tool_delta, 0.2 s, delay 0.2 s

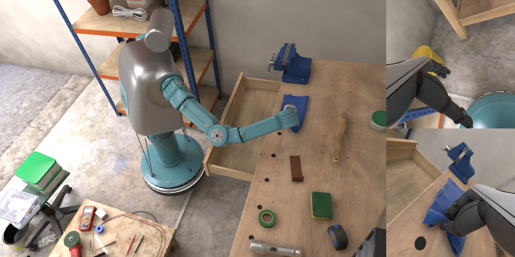R 239 1062 868, 6 99 13, 37 -15 92, 3, tips 15 32 125, 21 49 125, 5 50 125. L -210 1424 1231, -26 96 -12, -88 -29 -38, 96, tips 15 12 123, 21 -106 124, 4 -106 125. Camera 1960, -13 76 64, 98 17 0

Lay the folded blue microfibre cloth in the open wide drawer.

R501507488501501500497t506543478i496473484m501485492 L501500500500500500500
